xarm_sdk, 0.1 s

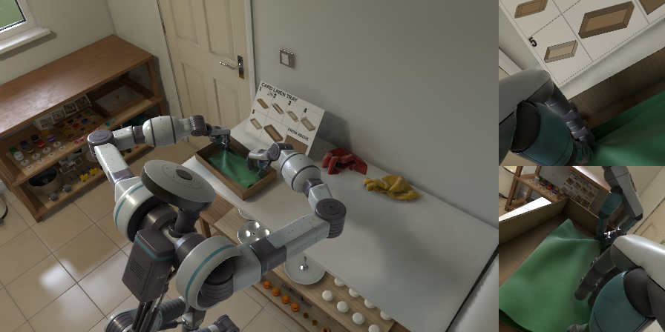R 712 244 830, -4 17 -99, -2 99 17, 35, tips 21 31 153, 30 86 155, 6 86 155. L 717 483 837, 5 0 -100, -100 -2 -5, 0, tips 20 -50 154, 31 -67 156, 6 -57 152. Base. Camera -260 -816 2293, 47 53 -71, 71 -70 -6
right.set_servo_cartesian([712.1, 243.7, 830.0, 170.3, -1.9, -178.6])
right.set_gripper_position(247)
right.move_thumb(21.3, 30.6, 153.1)
right.move_index(29.9, 85.6, 154.6)
right.move_middle(5.8, 85.8, 154.7)
left.set_servo_cartesian([717.1, 482.8, 836.9, -176.9, -0.2, -88.6])
left.set_gripper_position(0)
left.move_thumb(20.4, -50.5, 153.6)
left.move_index(30.9, -67.0, 156.0)
left.move_middle(5.6, -56.7, 152.5)
base.move(0.0, 0.0, 0.0)

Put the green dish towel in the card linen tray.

right.set_servo_cartesian([712.2, 243.9, 828.4, 170.2, -1.9, -178.5])
right.set_gripper_position(265)
right.move_thumb(20.4, 27.9, 153.5)
right.move_index(29.8, 84.9, 154.6)
right.move_middle(5.8, 85.5, 154.6)
left.set_servo_cartesian([722.0, 484.6, 837.0, -176.8, -0.2, -88.6])
left.set_gripper_position(3)
left.move_thumb(23.4, -70.0, 146.6)
left.move_index(29.3, -50.8, 150.2)
left.move_middle(5.9, -55.8, 151.8)
base.move(-0.1, 0.0, 0.0)
